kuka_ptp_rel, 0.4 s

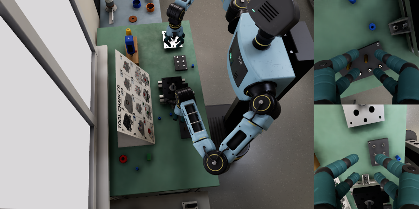R joints 92 82 -98 134 86 -86 -119, 348 -283 1000, 0 0 -100, -99 16 0, 26, tips 19 -21 131, 19 21 131, -19 21 131, -19 -21 131. L joints 56 43 -77 124 -116 94 -37, 351 111 920, 0 0 -100, -40 -91 0, 24, tips 19 20 131, 19 -20 131, -19 -20 131, -19 20 131. Torso joints 756. Base. Camera 482 577 2106, -1 -41 -91, -100 8 -2

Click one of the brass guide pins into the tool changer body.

R: GRIP(26.1)
L: PTP_REL {A1 -1.33, A2 -0.06, A3 -1.34, A4 -1.61, A5 -2.10, A6 -2.00, A7 -0.96}
L: GRIP(24.0)
